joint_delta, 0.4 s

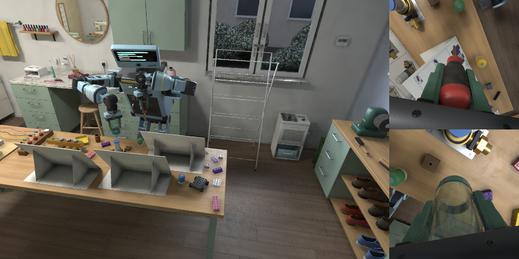R joints 127 22 -104 103 -78 79 -150, 455 -61 194, 0 0 -100, 74 -68 0, 57. L joints 135 39 -84 110 114 -102 -51, 411 157 362, 0 0 -100, -82 58 0, 29. Torso joints 446. Base. Camera 1727 797 1057, -84 -18 -52, -23 97 3

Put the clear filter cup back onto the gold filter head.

R503446525377529539446490 L500500500500501500500471 B500500500
